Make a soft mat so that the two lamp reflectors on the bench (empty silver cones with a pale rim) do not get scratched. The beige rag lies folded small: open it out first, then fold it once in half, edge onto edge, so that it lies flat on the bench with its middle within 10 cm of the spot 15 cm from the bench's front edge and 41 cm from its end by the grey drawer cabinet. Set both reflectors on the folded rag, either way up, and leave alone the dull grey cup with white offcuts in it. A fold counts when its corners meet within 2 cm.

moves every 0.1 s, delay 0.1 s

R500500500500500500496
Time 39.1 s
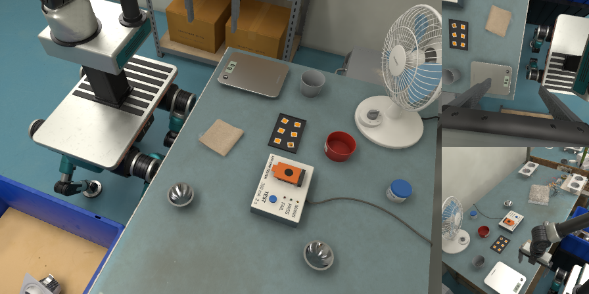C556 R492669473499600500407500536128e417554458

R500502497499500500500
R500506493498501500490
R501512486497502499500
R501518478495503499490
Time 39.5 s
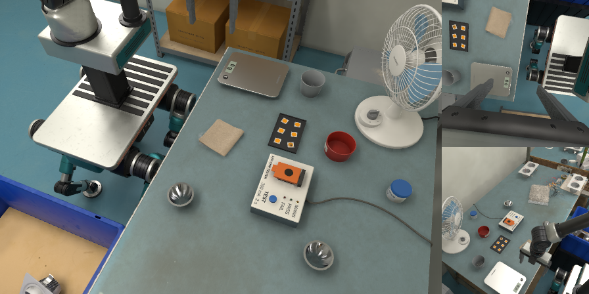C556 R492670472499600498407500537117e417554458

R500524470493504499500
R499529464492504499490
R498531460491505499500
R498532458490505498490
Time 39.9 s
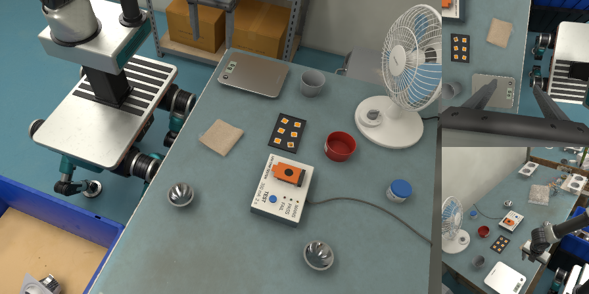C556 R492679461500600490409504541097e420556456

R497533460490505498500
R497533460490505498489
R497534460490505498500
R498534459490506498490
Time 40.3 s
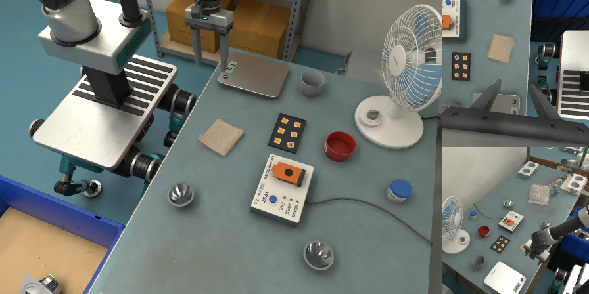C556 R492689449501598481411510545076e426559455

R498533459490505498500
R499533459490505498490
R498533460490505499500
R498533461490505498492
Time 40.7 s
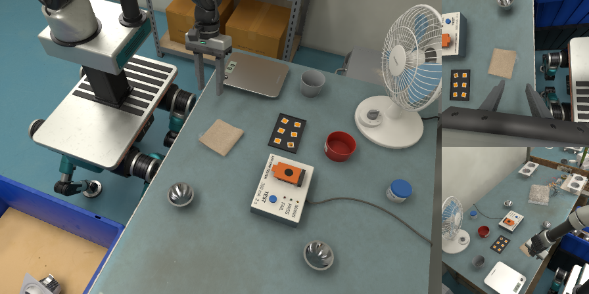C556 R491701435501595469415517549056e434564453

R498531463491505498500e526521498
R499528466492505498497
R499523471493504499500
R499517478494503499500
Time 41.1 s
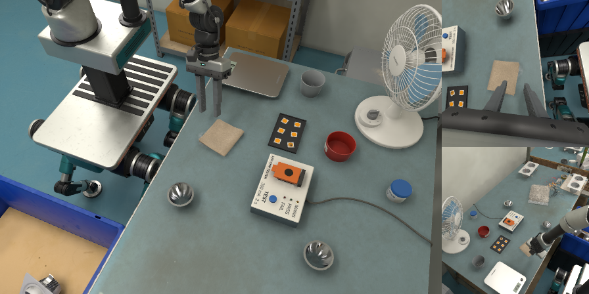C556 R490713420500591459418524553045e443571453

R499510485
R500505493
hold
hold
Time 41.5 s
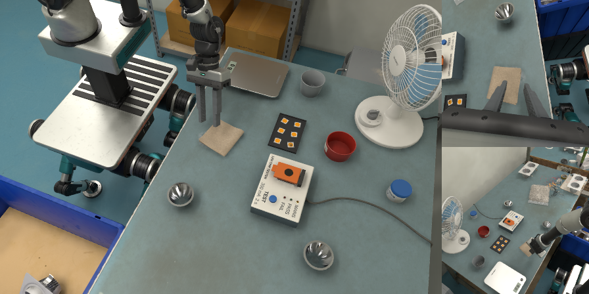C556 R490716415500589455420527553045e447575453

R500500500500500500503
R500501499502500500500
R500502498504500500493
R501503496508500500500
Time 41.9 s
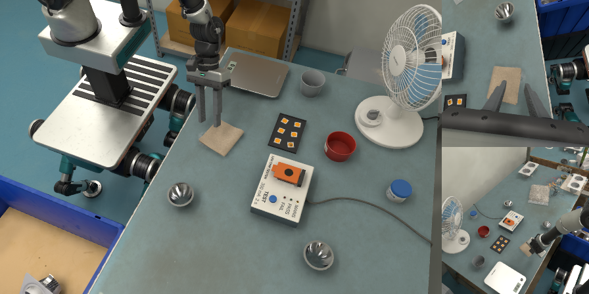C556 R490717415500590456420526553046e447575452

R501504495512499501500
R502505492515499501497
R502505492517499501494
R503505492518499500500
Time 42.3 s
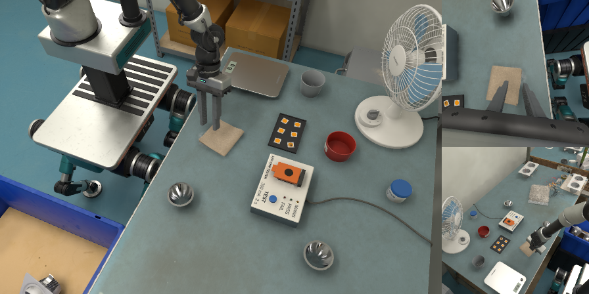C556 R490718413499595469419518556035e443576444

R503504492519499500500
R502503492518499500500
R502503493516499500497
R501503495513499500500
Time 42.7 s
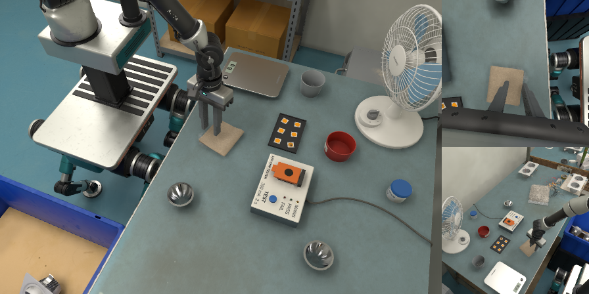C556 R491719411499599487418507557035e435580427

R501502496509499499500
hold
R500500499503500500500
R501500500501500500500
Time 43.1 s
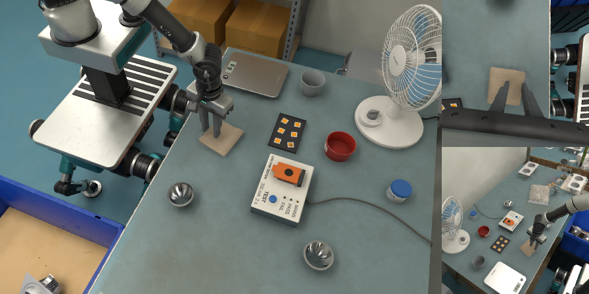C556 R491720409500600499418500557032e430585418

hold
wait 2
R499501500
R499502500
R500503500
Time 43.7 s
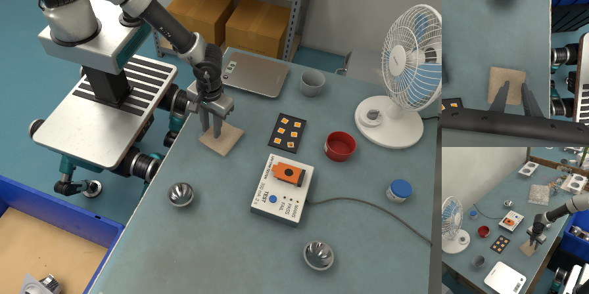C556 R491720409499600500418500557032e430585418

R501504500
R501504500
R500504500
R500504501
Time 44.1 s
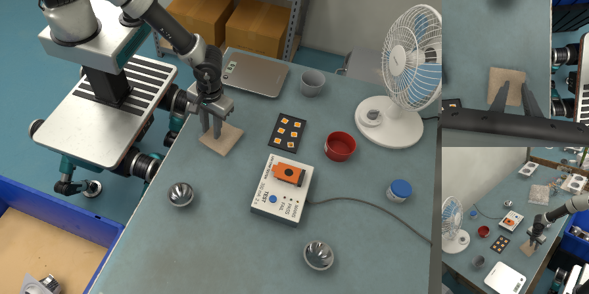C556 R492721409499600500418500557032e431586417

R500505501
R500505501
R500505500
R500504499
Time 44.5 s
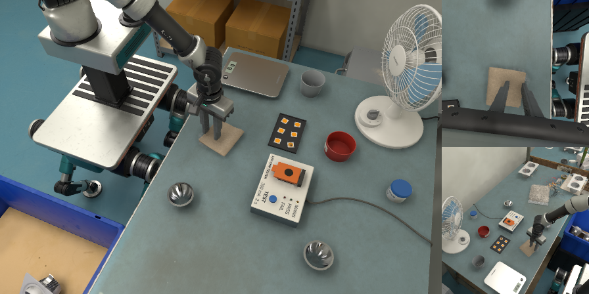C556 R491722410499600500418500557032e431587417

R500504499
R500504499
R500504500
R500504500
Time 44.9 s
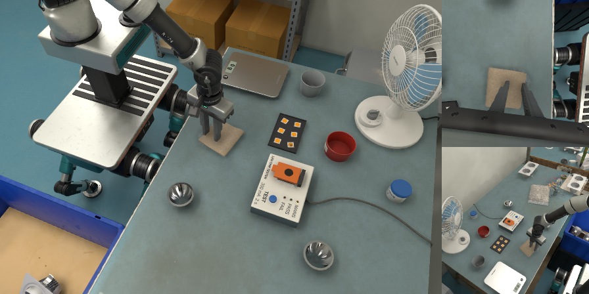C556 R492724409499600500418500557032e432588417

R500504500
R500500500
hold
hold
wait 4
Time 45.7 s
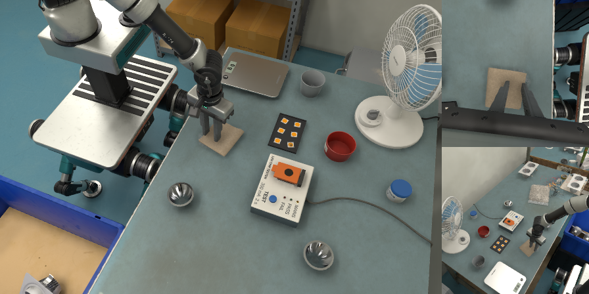C556 R492724409499600500418499557032e432588417

hold
R500501500500500500496
hold
R500502500
hold
R500501500500500500497
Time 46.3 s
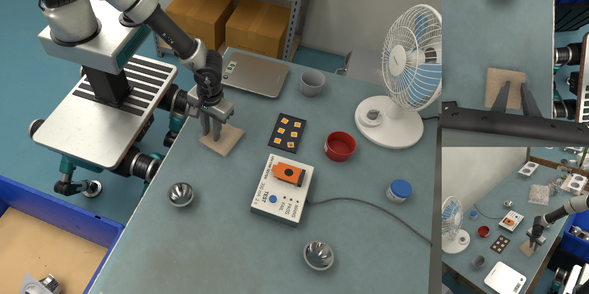C556 R491725409499600500418499557028e432588417

hold
R500502500500500500497
hold
R500501500500500500497
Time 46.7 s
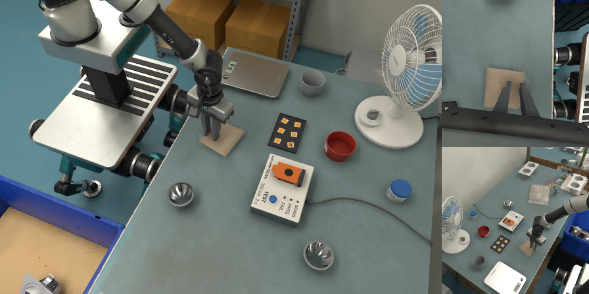C556 R491725410499600500418499557023e432588417

hold
R500501500500500500497
R500502500500500500490
R501502500500500500497
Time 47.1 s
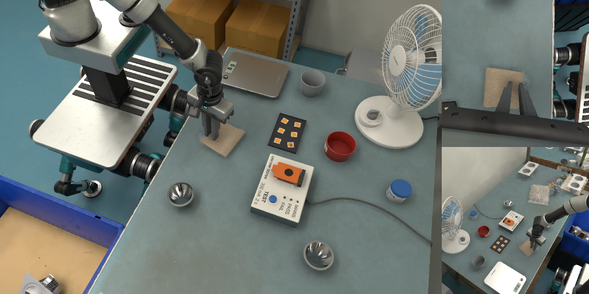C556 R491725410499600500418499557010e432588417

R501501500500500500506
hold
hold
R500502500500500500497
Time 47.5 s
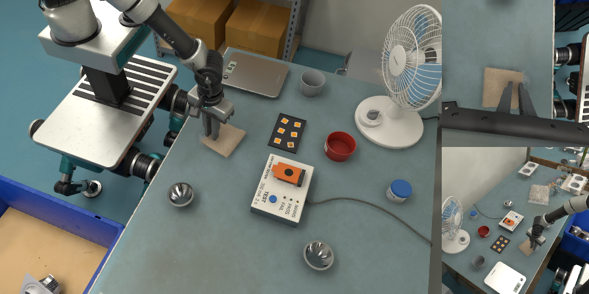C556 R492725409499600500418499557016e432588417

hold
hold
hold
R500501500500500500497
hold
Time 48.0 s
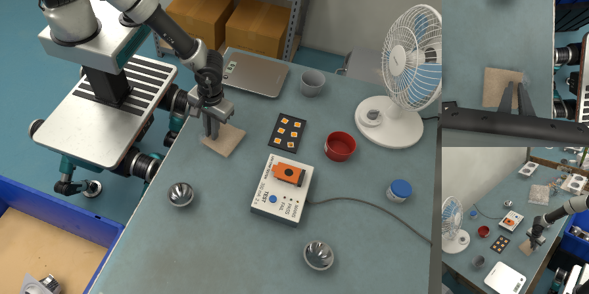C556 R492725409499600500418499557013e432588417

R500502500500500500497
hold
R500501500500500500497
hold
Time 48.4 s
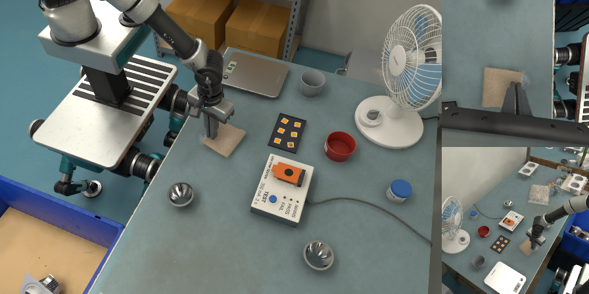C556 R492725409499600500418499557004e432588417

R500502500500500500507
hold
hold
R500501500
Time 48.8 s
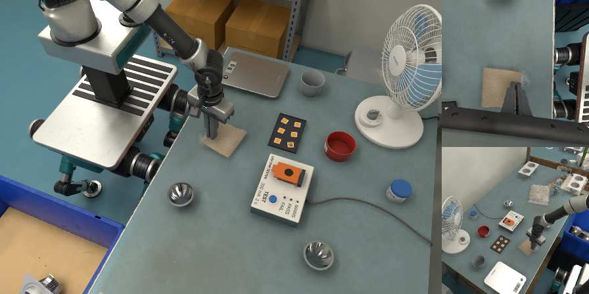C556 R492725410499600500418499557004e432588417

hold
hold
R500502500
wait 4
R500501500
hold
hold
R500502500
hold
hold
hold
R500501500
hold
hold
R500502500
hold
hold
hold
R500501500
hold
hold
R500502500
hold
hold
hold
R500501500
hold
hold
R500502500
hold
hold
hold
R500501500
hold
hold
R500502500
hold
hold
hold
R500501500
hold
R500502500500500500495
hold
hold
R499501500
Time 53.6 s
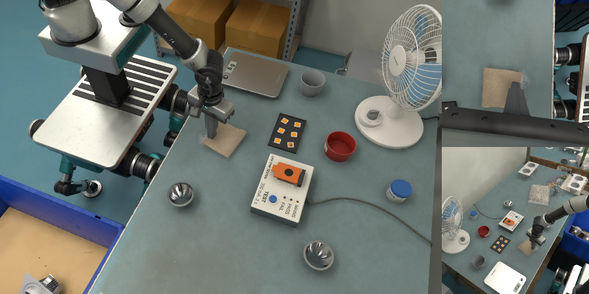C556 R492725409499600500418499557000e433588417

hold
hold
R500502500
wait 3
R499501500
R498502501
R497502503500499500500
R495502504500497500500
R493501506500496500500
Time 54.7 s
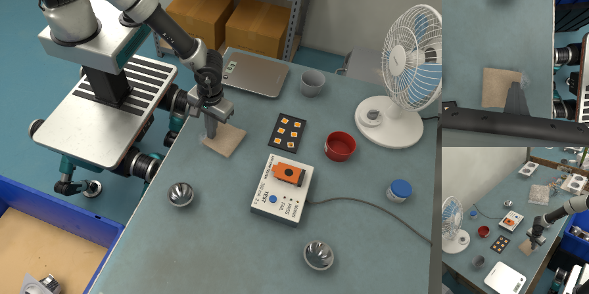C556 R491725410499600500418499557000e432588417

R492501506500495500500
R491502507500495500500
R491502507500495500500
R491502508501495500500
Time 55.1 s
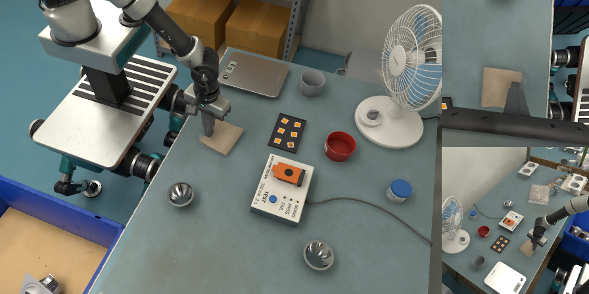C556 R489725411499600500415500553000e432586418

R491501508501495500500
R491501508500494500500
R491502508500494500500
R491502508500494500500
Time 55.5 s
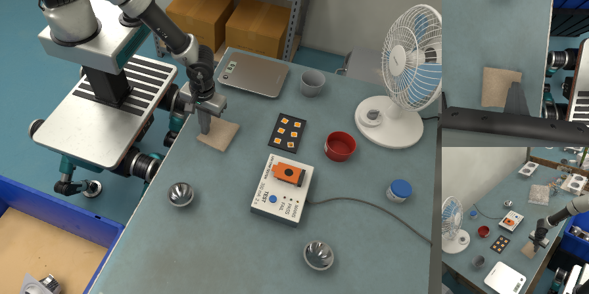C556 R486725414500600500412500548000e430584418

R491502508500495500500
R491501508500495500500
R491502508500495501500
R493502506501496501500
